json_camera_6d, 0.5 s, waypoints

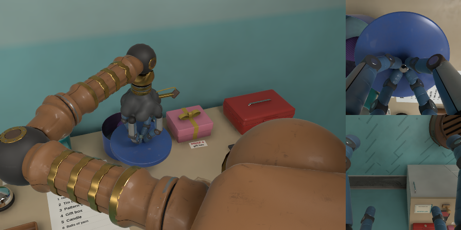R 876 130 702, -4 80 60, -92 -26 29, 195, tips 0 -110 179, 109 0 179, 0 109 179, -109 0 179. L -101 66 1103, -6 77 64, 92 29 -27, 15, tips 0 18 179, 18 0 178, 0 -16 179, -17 0 179. Camera 1756, 4 -80 -60
{"right": {"position": [0.876, 0.130, 0.702], "rotation": [-0.389, 0.538, -0.748, -0.920, -0.264, 0.288], "gripper": 0.195, "thumb": [0.000, -0.110, 0.179], "index": [0.109, 0.000, 0.179], "middle": [0.000, 0.109, 0.179], "ring": [-0.109, 0.000, 0.179]}, "left": {"position": [-0.101, 0.066, 1.103], "rotation": [0.394, -0.568, 0.723, 0.917, 0.291, -0.271], "gripper": 0.015, "thumb": [0.000, 0.018, 0.179], "index": [0.018, 0.000, 0.178], "middle": [0.000, -0.016, 0.179], "ring": [-0.017, 0.000, 0.179]}}

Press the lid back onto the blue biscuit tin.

{"right": {"position": [0.876, 0.130, 0.702], "rotation": [-0.389, 0.539, -0.747, -0.920, -0.265, 0.288], "gripper": 0.195, "thumb": [0.000, -0.110, 0.179], "index": [0.109, 0.000, 0.179], "middle": [0.000, 0.109, 0.179], "ring": [-0.109, 0.000, 0.179]}, "left": {"position": [-0.137, 0.018, 1.174], "rotation": [0.396, -0.598, 0.697, 0.914, 0.328, -0.238], "gripper": 0.000, "thumb": [0.000, 0.004, 0.171], "index": [-0.001, 0.000, 0.168], "middle": [0.000, 0.004, 0.166], "ring": [0.004, 0.000, 0.166]}}
